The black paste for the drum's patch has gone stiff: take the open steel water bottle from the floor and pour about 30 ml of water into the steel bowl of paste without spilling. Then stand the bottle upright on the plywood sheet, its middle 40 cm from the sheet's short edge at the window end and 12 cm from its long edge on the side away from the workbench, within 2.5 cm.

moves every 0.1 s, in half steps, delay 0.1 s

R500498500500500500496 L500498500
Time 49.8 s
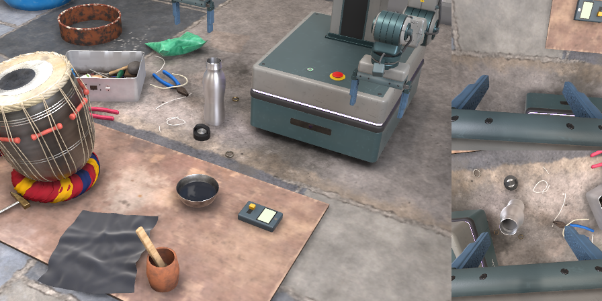C536 R475689674500600500412500548110e481621764 L596689555500600500412500548110e636665629

R501498498
R501498496499498502492
R502502487497496500500
R500504476494494501495
R498510462493492503500
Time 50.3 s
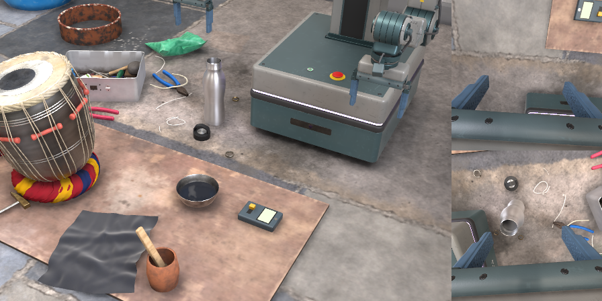C536 R476689673500600499412500547102e482623763 L596689555500600500412500548110e636665629

R497514449489488505497
R499520433487482505500
R498524420483480507496
R497530412483478507500
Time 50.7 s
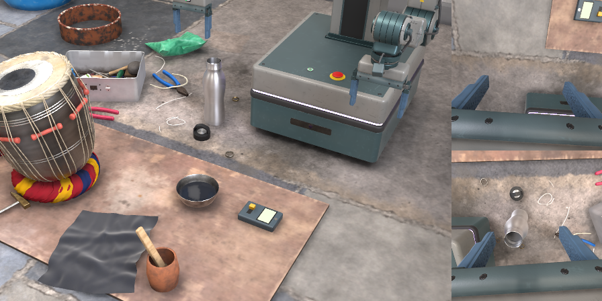C536 R475692665498600493408501540094e489634758 L596689555500600500412500548110e636665629

R497532407480476508496
R497534404480474508500
R497534404480474508496
R497538407480476508500 L502498501
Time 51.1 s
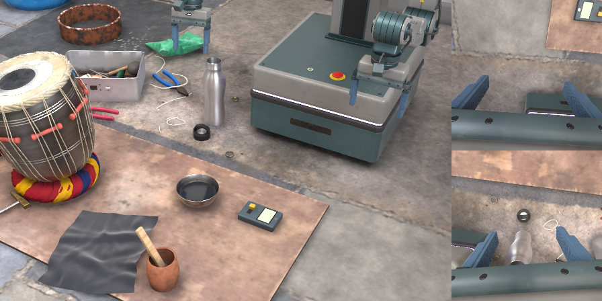C536 R474698648496598482403501526086e502649745 L596689555500600500412500548110e636665629

R498542410481478506496
R498546413480478503500
R499548416480478503496
R500552417482478502500
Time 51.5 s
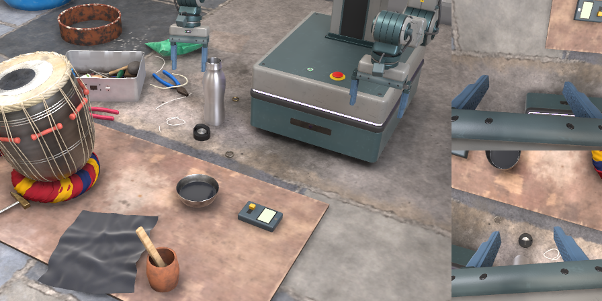C536 R474706632497595470401500512078e510658732 L596689555500600500412500548110e636665629

R502556418482478502495
R502560421483478500500
R502560425483480500497
R502562425484480498500
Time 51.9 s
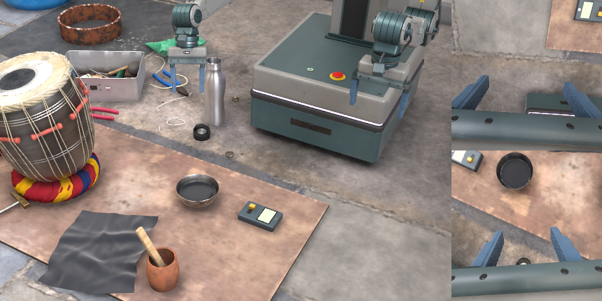C536 R474716617501591459400500497069e515662719 L596689555500600500412500548110e636665629

R503564426484480498496
R503564431487480498500
R503564434487482498496
R501558440487484498500
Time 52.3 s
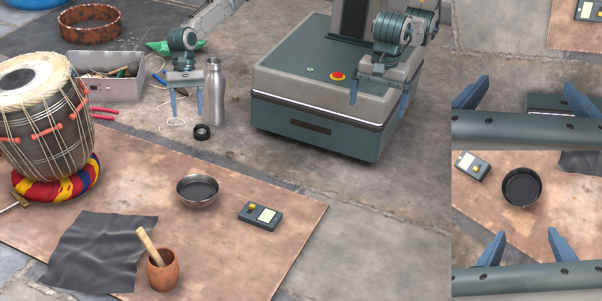C536 R474728603508587451401501484062e515664706 L596689555500600500412500548110e636665629

R503552448488486499495
R500542458490488500500
R502532467493490500497
R501520478496494499500
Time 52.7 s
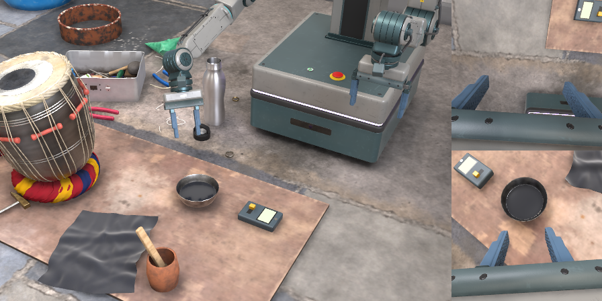C536 R474739594514583446403500475053e514664694 L596689555500600500412500548110e636665629

R501510488497496500500
R501504496
R500500497
hold
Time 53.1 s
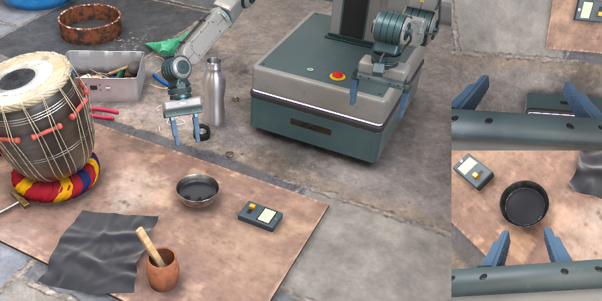C536 R474742590516582445404500472050e513663690 L596689555500600500412500548110e636665629

hold
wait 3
R500494500
hold
hold
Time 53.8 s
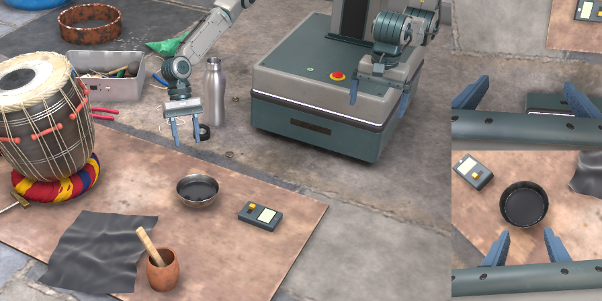C536 R474742590516582445404500472050e513663690 L596689555500600500412500548110e636665629

hold
R500500503 L500500500
R500508503e498510499 L500510500e501512498
R500526500e498528499 L502526501e501528498
R500544500e498544496 L502544501e502544501
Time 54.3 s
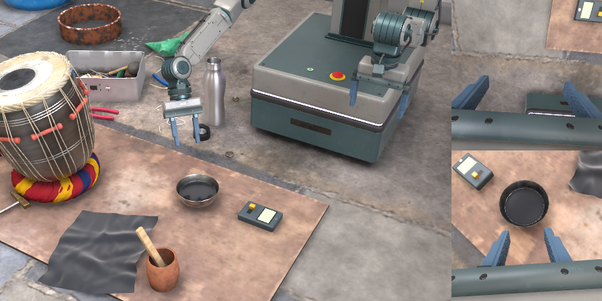C536 R474743590516582445404500472050e513663690 L596690555500600500412500548110e636666629

R500556500e499550494 L500556500e502552501
R500558500e499550494 L500560500e502552501
R500554500e498550496 L500554500e502552501
R500546500e498550499 L502548501e500550500
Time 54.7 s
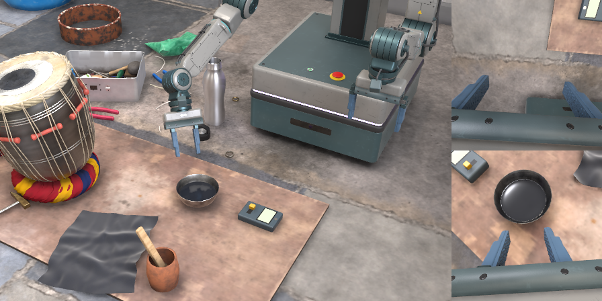C536 R474753590516582445404500472050e512671689 L596700555500600500412500548110e636674630

R500534500e499550504 L502534501e498550496
R500518500e501536506 L500518500e498534496
L500504500
hold
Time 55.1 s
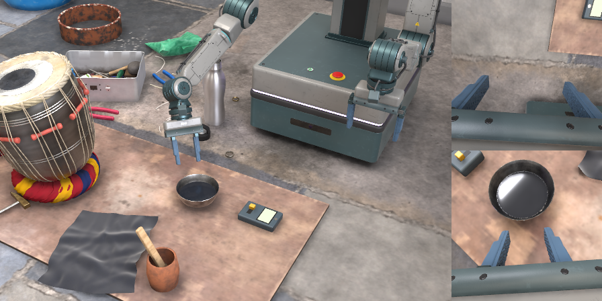C536 R474759590516582445404500472050e513680690 L596706555500600500412500548110e636683629

hold
hold
R502500501 L500500500
R502502501
R504510501
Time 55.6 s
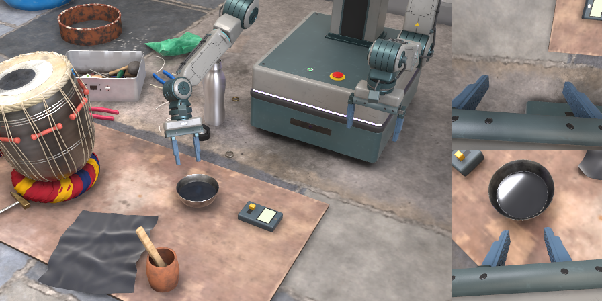C536 R474759590516582445404500472050e513680690 L596706555500600500412500548110e636683629

R504514501
R506518499
R506518499
R507520497
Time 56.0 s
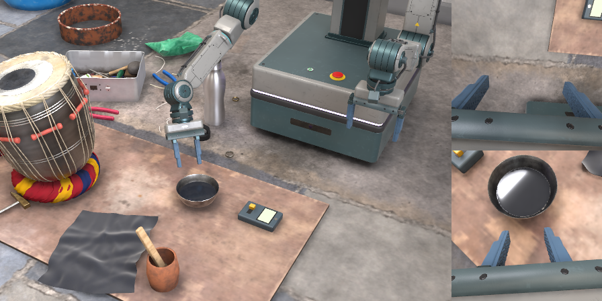C536 R475762590516582445404500472050e513680689 L596706555500600500412500548110e636683629

R508518496
R507518493
R507516490498500499500
R506514487
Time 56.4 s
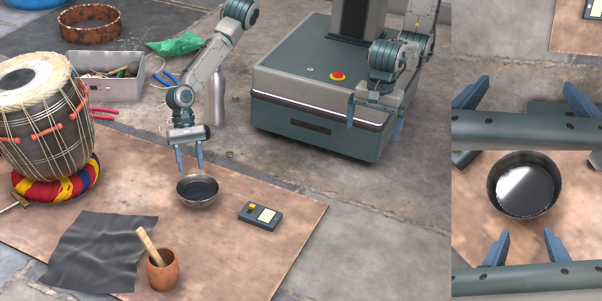C536 R476766589516582445404500472050e513680687 L596706555500600500412500548110e636683629

R505512486
R504510483
R504510483
R504504483
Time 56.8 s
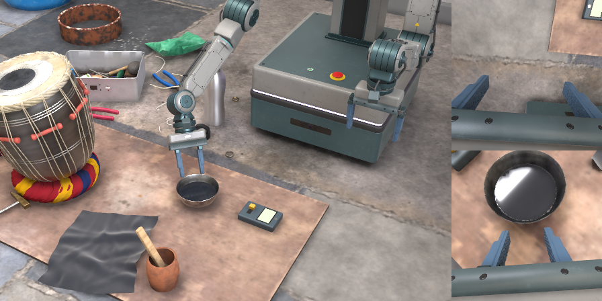C536 R477769587516581444404500472050e513679683 L596706555500600500412500548110e636683629

R503500485
R504498488
R505498489
R503498490
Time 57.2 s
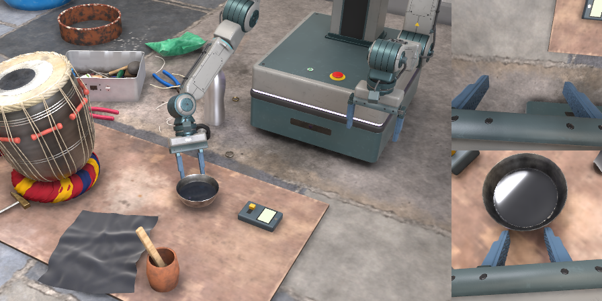C536 R478769584516582444404500472050e513679679 L596706555500600500412500548110e636683629

R503498490
R501498488
R504498488
R504496488
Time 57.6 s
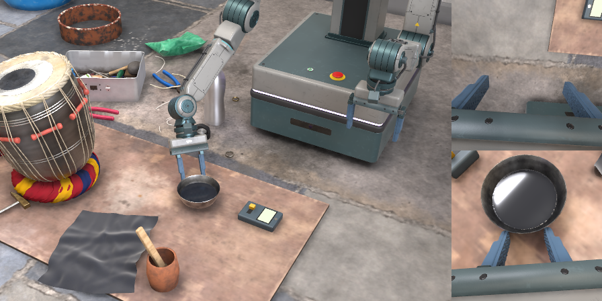C536 R478770582516581444404500472050e513678677 L596706555500600500412500548110e636683629

R505496489
R504496491
R503498490
R504498488
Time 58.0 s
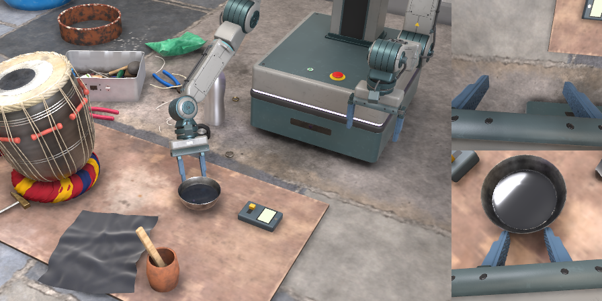C536 R479769580516582444404500472050e513678676 L596706555500600500412500548110e636683629

R504496488
R504496488
R503496490
R504498488
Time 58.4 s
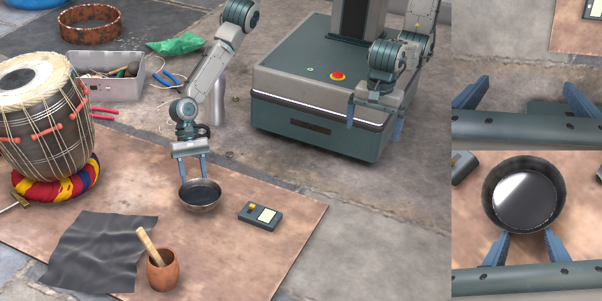C536 R480769578516582444404500472050e513677674 L596706555500600500412500548110e636683629

R504498491
R503498490
R501496491
R501496491
